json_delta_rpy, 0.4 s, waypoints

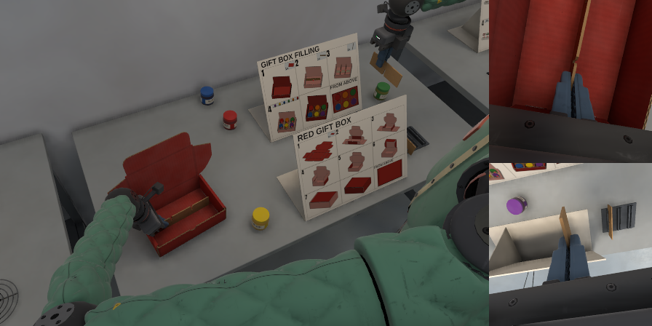R 443 -478 345, 0 -1 -100, -42 -91 1, 2. L 728 246 40, -13 -40 -90, -95 32 0, 2. Base. Camera 227 562 1076, 34 -50 -80, -80 -60 4

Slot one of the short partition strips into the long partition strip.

{"right": {"position": {"x": 78.9, "y": 146.9, "z": 1.6}, "rotation": {"roll": 0.4, "pitch": 0.2, "yaw": 2.1}, "grip": 0.00}, "left": {"position": {"x": -0.2, "y": 0.2, "z": 0.2}, "grip": 0.00}}
